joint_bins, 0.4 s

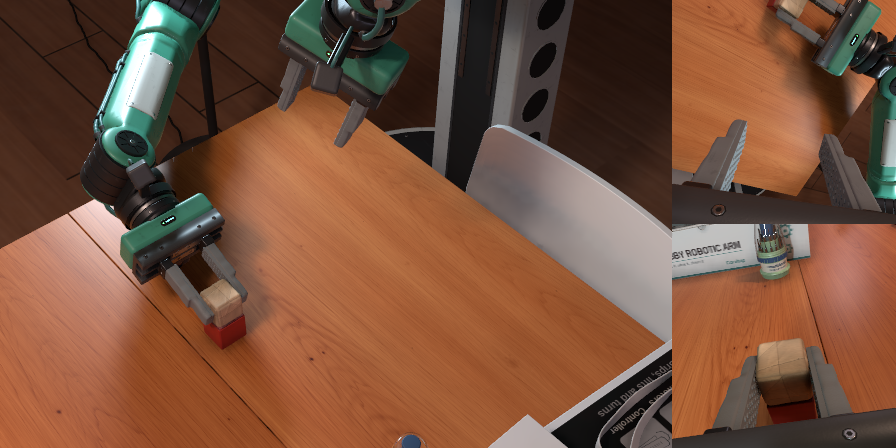R joints 51 -7 -52 57 94 -49 116, 649 279 55, 0 95 -31, 100 0 0, 35. L joints -32 122 38 115 124 -64 60, 519 294 264, 12 -30 -95, 35 -88 33, 58. Torso joints 525. Camera 1025 932 952, -44 -53 -72, -76 64 -1

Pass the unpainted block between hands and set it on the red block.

128 128 128 127 128 128 128 175 128 128 128 128 128 128 128 135 128
